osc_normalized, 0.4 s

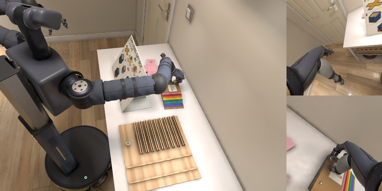R 691 -338 55, 0 0 -100, 83 -56 0, 40, tips 15 20 124, 24 74 125, 6 74 125, -10 40 63, -22 40 57. L 317 374 282, 0 0 -100, -100 0 0, 96, tips 15 12 123, 21 -106 124, 4 -106 125, -13 -107 122, -28 -104 102. Base. Camera -168 -729 1002, 50 38 -78, 66 -75 6

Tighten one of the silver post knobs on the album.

[0.003, 0.003, 0.018, 0.001, -0.008, 0.433, 0.19, 0.000, 0.000, 0.000, 0.000, 0.000, 0.000, 0.000, 0.000, 0.000, 0.001, -0.001, 0.017, 0.005, -0.002, 0.007, 0.000, 0.000, 0.000, 0.000, 0.000, 0.000, -1.00, 0.000, 0.000, 0.000, 0.000, 0.000, 0.000, 0.000, 0.000, 0.000, 0.000, 0.000, 0.000, 0.000, 0.000, 0.000, 0.000, 0.000, 0.000]
